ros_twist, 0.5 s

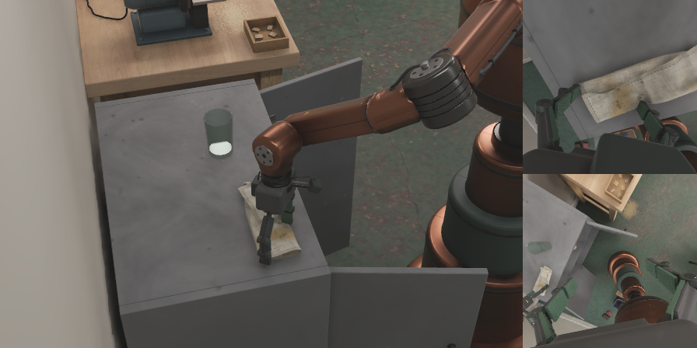R 501 94 1326, 0 0 -100, 0 -100 0, 138. L 323 693 912, 0 2 -100, 18 -98 -2, 122. Camera -309 1710 2177, 41 -62 -67, -85 -53 -3

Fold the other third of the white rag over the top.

right_twist: {linear: {x: 0.000, y: 0.001, z: 0.000}, angular: {x: 0.00, y: 0.00, z: 0.00}}
right_gripper: {position: 0.138}
left_twist: {linear: {x: 0.008, y: -0.008, z: 0.079}, angular: {x: 0.00, y: 0.01, z: 0.11}}
left_gripper: {position: 0.111}
